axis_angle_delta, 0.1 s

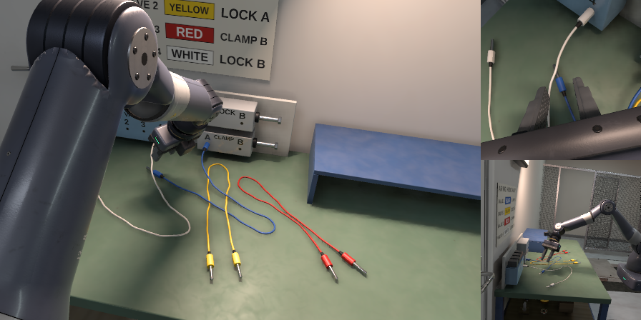R 704 78 82, 33 50 -80, 84 -54 1, 34. Base. Camera 33 -210 555, 82 13 -56, 19 -98 6

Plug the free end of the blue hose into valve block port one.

position: -0.5 -0.2 -0.7; rotation: 0.00 0.01 1.00 5.5
base: 0.0 0.0 0.0
